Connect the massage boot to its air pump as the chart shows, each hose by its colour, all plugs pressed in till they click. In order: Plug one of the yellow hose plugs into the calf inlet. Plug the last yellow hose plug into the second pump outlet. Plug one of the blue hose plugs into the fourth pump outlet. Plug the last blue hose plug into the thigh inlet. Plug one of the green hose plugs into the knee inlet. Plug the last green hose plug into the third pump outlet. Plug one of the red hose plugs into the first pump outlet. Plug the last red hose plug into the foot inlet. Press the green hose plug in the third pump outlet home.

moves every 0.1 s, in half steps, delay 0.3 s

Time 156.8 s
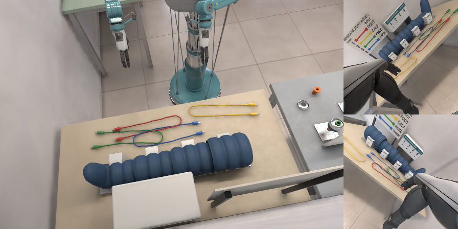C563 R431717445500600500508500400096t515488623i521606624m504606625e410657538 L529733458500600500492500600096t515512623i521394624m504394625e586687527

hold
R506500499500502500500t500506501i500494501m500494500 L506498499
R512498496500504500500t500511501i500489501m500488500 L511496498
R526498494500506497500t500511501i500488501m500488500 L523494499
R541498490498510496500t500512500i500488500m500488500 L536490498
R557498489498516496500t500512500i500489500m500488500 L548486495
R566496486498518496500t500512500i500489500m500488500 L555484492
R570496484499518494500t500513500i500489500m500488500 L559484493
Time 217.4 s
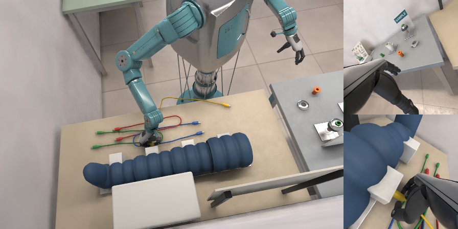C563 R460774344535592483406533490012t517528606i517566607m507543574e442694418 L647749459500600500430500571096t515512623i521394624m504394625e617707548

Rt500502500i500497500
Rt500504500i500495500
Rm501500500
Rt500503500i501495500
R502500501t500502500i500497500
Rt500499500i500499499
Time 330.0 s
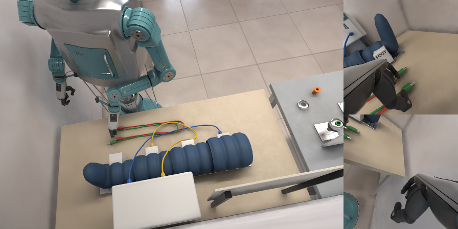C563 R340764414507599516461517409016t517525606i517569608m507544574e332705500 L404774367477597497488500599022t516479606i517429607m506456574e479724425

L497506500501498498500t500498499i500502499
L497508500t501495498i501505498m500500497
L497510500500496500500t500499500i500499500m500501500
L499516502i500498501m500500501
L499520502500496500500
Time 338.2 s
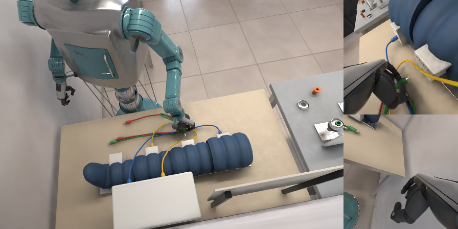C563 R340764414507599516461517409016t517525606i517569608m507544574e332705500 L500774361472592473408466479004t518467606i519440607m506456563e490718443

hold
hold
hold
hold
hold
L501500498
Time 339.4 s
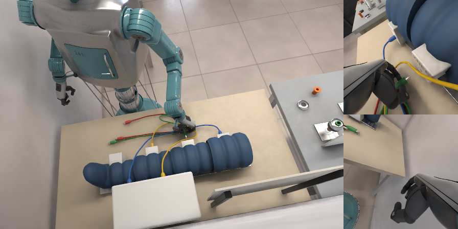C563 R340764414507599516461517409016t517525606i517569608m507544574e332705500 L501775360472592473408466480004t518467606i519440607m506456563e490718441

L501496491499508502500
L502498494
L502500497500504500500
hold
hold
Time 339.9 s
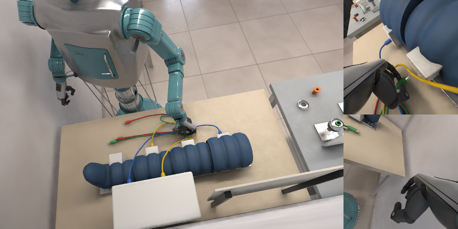C563 R340764414507599516461517409016t517525606i517569608m507544574e332705500 L502775357470592475407466486004t519467606i519440607m506456563e492718439

hold
hold
hold
hold
hold
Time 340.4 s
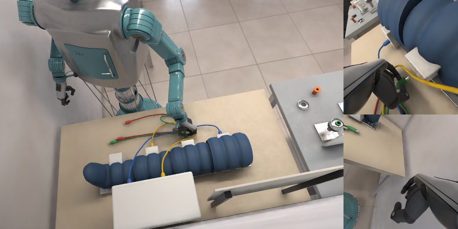C563 R340764414507599516461517409016t517525606i517569608m507544574e332705500 L502774357469592476407466489004t519467606i519440608m506456563e493718439

hold
Lt499493497i501509495m500499500
hold
hold
hold
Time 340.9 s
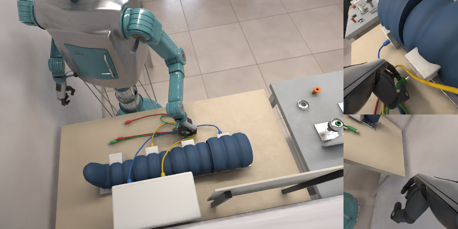C563 R340764414507599516461517409016t517525606i517569608m507544574e332705500 L502774357469592476407466489004t519467606i519440608m506456563e493718439

hold
hold
hold
hold
hold
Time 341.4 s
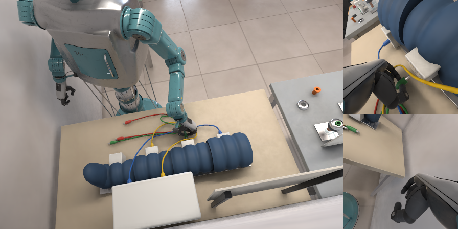C563 R340764414507599516461517409016t517525606i517569608m507544574e332705500 L502774357469592476407466489005t518467606i518440607m506455563e493718439

hold
hold
hold
hold
hold
hold
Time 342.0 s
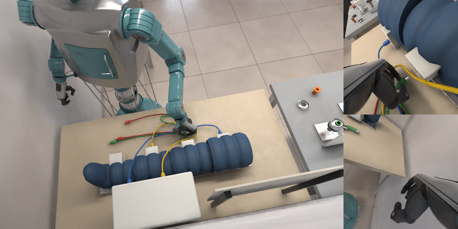C563 R340764414507599516461517409016t517525606i517569608m507544574e332705500 L502774357469592476407466489005t518467606i518440607m506455563e493718439

hold
hold
hold
hold
hold
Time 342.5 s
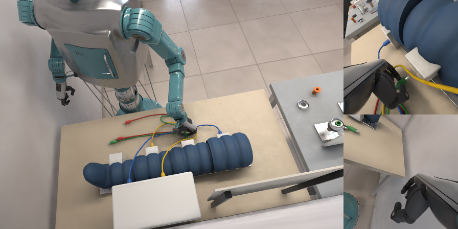C563 R340764414507599516461517409016t517525606i517569608m507544574e332705500 L502774357469592476407466489005t518467606i518440607m506455563e493718439

hold
hold
hold
hold
hold
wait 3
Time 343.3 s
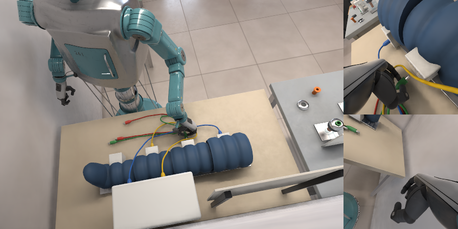C563 R340764414507599516461517409016t517525606i517569608m507544574e332705500 L502774357469592476407466489005t518467606i518440607m506455563e493718439

hold
hold
hold
hold
hold
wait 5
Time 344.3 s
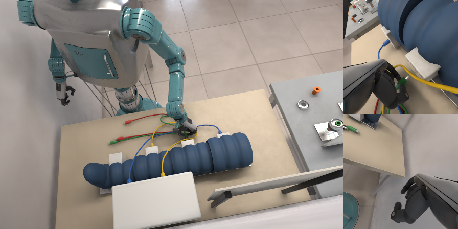C563 R340764414507599516461517409016t517525606i517569608m507544574e332705500 L502774357469592476407466489005t518467606i518440607m506455563e493718439

hold
hold
hold
hold
hold
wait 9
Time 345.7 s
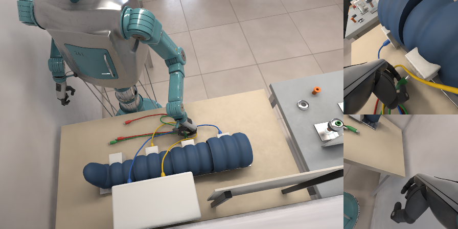C563 R340764414507599516461517409016t517525606i517569608m507544574e332705500 L502774357469592476407466489005t518468607i518440607m506455563e493718439

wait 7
Lt498493497
hold
hold
hold
hold
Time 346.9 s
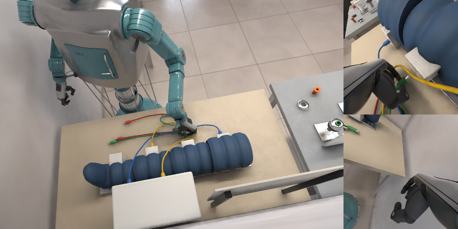C563 R340764414507599516461517409016t517525606i517569608m507544574e332705500 L502774357469592476407466489005t517468607i518440607m506455563e493718439

hold
hold
hold
hold
hold
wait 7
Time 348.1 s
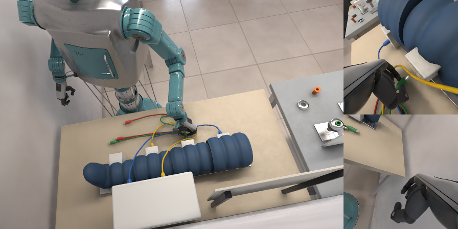C563 R340764414507599516461517409016t517525606i517569608m507544574e332705500 L502774357469592476407466489005t517468607i518440608m506455563e493718439

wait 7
L501500498t501493496
L501500496
L500498493500502500500
L499498492500504500500
L499500492
L501500491500502500500
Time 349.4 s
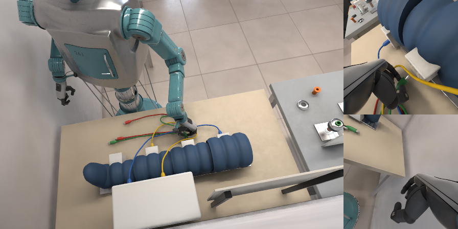C563 R340764414507599516461517409016t517525606i517569608m507544574e332705500 L502775356469592476407466489005t517468607i518440608m506455563e493718439

L501500491
L501500491
L502500494
L502500497
L502500497
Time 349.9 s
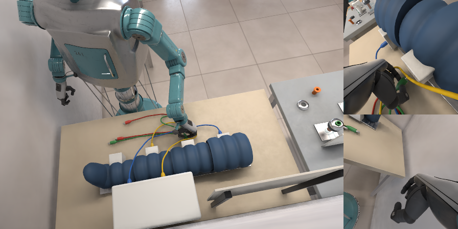C563 R340764414507599516461517409016t517525606i517569608m507544574e332705500 L502774354469592476407466490005t518468606i518440608m506455563e493718437

L501500496
Lt501491496i502509496
L500500497
hold
L501500496
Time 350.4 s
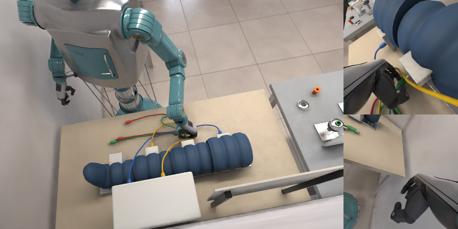C563 R340764414507599516461517409016t517525606i517569608m507544574e332705500 L502774353469592476407466490005t518468606i518440608m506455563e493718435

hold
L502498494
L503498492498502499500
L500500500500500500500
L502500501500500500500
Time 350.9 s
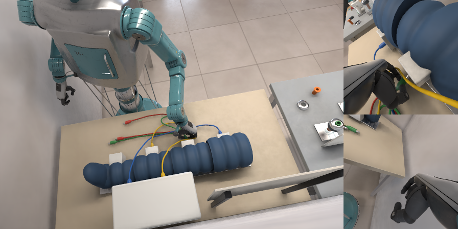C563 R340764414507599516461517409016t517525606i517569608m507544574e332705500 L502775352469592477407466490005t518468607i519440608m506455563e493719435

hold
hold
hold
hold
Lt501490495i501510495
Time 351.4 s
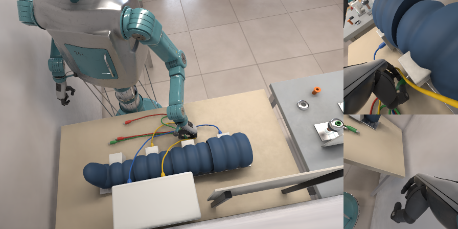C563 R340764414507599516461517409016t517525606i517569608m507544574e332705500 L502775352469592477407466491005t518468607i519441608m506455563e493718435

L502498501498504499500t501489494i501511494
L502498501498508499500
L502500501498510499500
L502500501497510500500
L500500500499510502500
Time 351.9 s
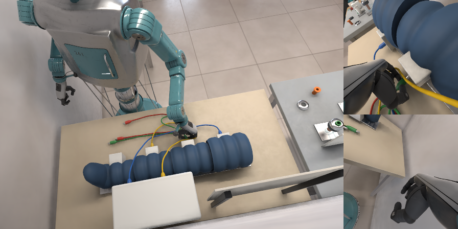C563 R340764414507599516461517409016t517525606i517569608m507544574e332705500 L502774352469592476406466492005t518468607i518441608m506455563e494718435

L500500500500508500500
L500500500500506500500
hold
L501500498
hold
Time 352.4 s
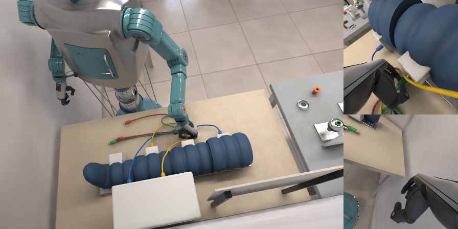C563 R340764414507599516461517409016t517525606i517569608m507544574e332705500 L503774353467592478406466500005t518467606i518441608m506455563e496717437

L500500497
L501500496
L501498496
L501498496
L501498496
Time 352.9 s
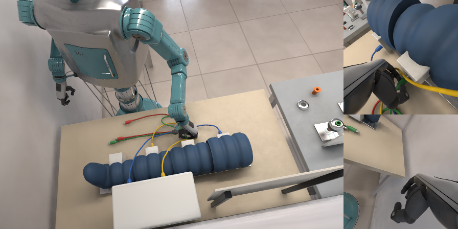C563 R340764414507599516461517409016t517525606i517569608m507544574e332705500 L503774352466592478406466501005t518467606i518441608m506455563e496717437

L500498493
hold
L500500500500500500500
hold
hold
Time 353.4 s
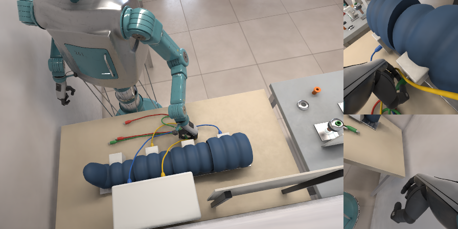C563 R340764414507599516461517409016t517525606i517569608m507544574e332705500 L503774352466592479406466501005t518467606i518440608m506455563e496717436

hold
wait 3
L501500498498498499500t501485492i503515491
L501500496498496499500t501484492
L501500496500494500500
L500500493499494502500i502516491
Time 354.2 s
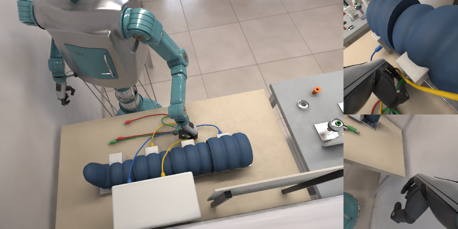C563 R340764414507599516461517409016t517525606i517569608m507544574e332705500 L503774352467592479406466501005t518467606i518441608m506455563e496717436

L500498493498494499500
L501498491498494499500
L501498491500496500500
L503498490500498500500
hold
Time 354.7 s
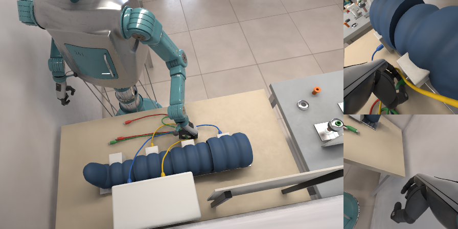C563 R340764414507599516461517409016t517525606i517569608m507544574e332705500 L503774351468592476406466496004t516467606i518440609m506455563e494718435

L502498487
L503498485
L503498485
L503498485
hold
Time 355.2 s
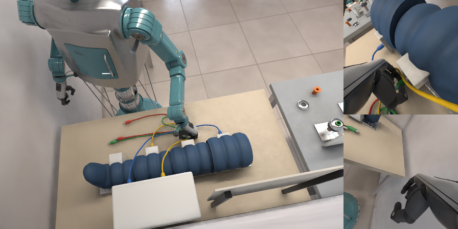C563 R340764415507599516461517409016t517525606i517569608m507544574e332705500 L503775351468592476406466494004t515467606i518440609m506455563e494718434

hold
hold
hold
L500496486
hold
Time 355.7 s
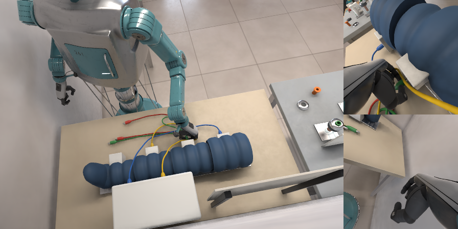C563 R340764415507599516461517409016t517525606i517569608m507544574e332705500 L503775351468592476406466494004t515466606i518440609m506455563e494719434

L500494486
L498494486
L496494485
L496494485
hold
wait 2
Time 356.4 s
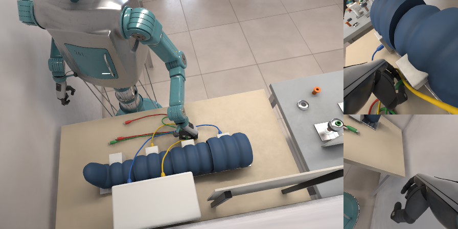C563 R340764414507599516461517409016t517525606i517569608m507544574e332705500 L503774350469592476406466493004t515466606i518440609m506455563e494719433

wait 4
L499498487t504480489i504520487
L499498484499498502500t505479488i505521486
L500498483497496500500
L498498482498496499500
L499498480498498499500
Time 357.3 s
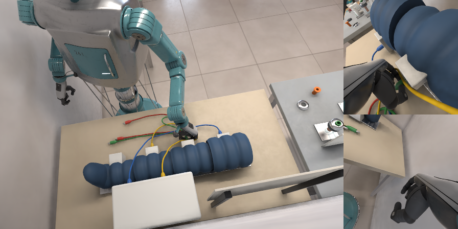C563 R340764414507599516461517409016t517525606i517569608m507544574e332705500 L503774350469592476406466493004t515466606i518440609m506455563e493719433

L501500478497498500500
L501498478497498500500
L500498476
hold
L501498474
